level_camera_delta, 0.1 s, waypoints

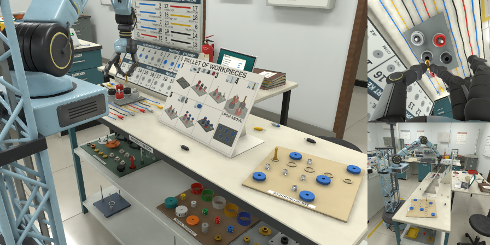R -300 436 1614, -7 100 -3, -97 -7 -22, 3, tips 0 -15 176, 30 100 173, 0 11 178, -30 108 170. Base. Camera 566, 0 41 91, 100 1 0

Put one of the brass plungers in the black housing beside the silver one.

R498523506501500500497t500504499i500500500m500492497r500502498 B500500500
